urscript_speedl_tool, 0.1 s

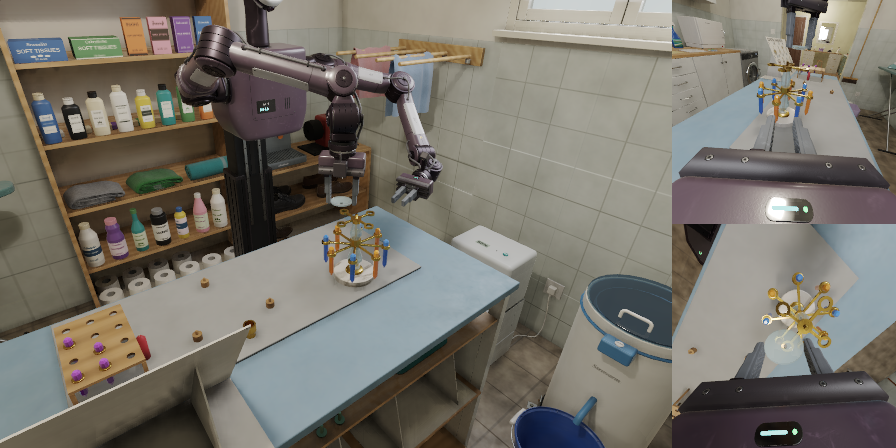R 19 452 930, 0 100 0, 99 0 -15, 55. L 202 546 1118, -59 16 -79, -80 0 60, 25. Base. Camera 1521, 1 49 87, 100 -1 0

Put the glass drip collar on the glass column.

speedl(in_tool([0.029, 0.089, 0.052, -0.02, -0.01, -0.05]), a=5) # right
rq_move(150) # right
speedl(in_tool([0.000, 0.000, 0.000, 0.00, 0.00, 0.00]), a=5) # left
rq_move(197) # left
set_base([0.000, 0.000, 0.00])
